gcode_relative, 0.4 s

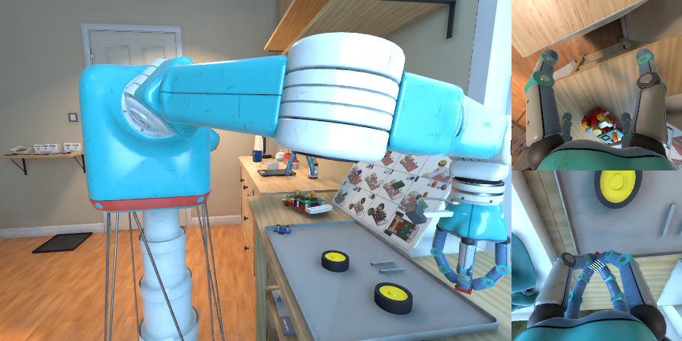R 474 -489 871, 0 0 -100, 86 51 0, 10, tips 0 -12 122, 12 0 123, 0 12 122, -13 0 123. L 551 258 913, 0 0 -100, 96 27 0, 126, tips 0 73 123, 72 0 123, 0 -73 123, -72 0 123. Base. Camera 63 -761 1111, 27 95 -17, 96 -27 -1

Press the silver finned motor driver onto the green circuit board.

T1 G91 G1 X-19.3 Y57.8 Z30.6 A0.1 B0.4 C-1.4 S0.0
